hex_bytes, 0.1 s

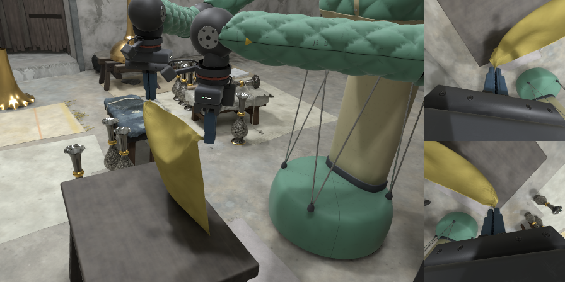R -148 318 850, 1 100 0, -98 1 18, 2. L 11 319 622, 1 100 1, 17 -1 98, 2. Camera 1055, 2 47 88, 100 -5 0

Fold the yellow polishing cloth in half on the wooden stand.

89488C8DA800800800FFF88B76D8DB800800800FFF
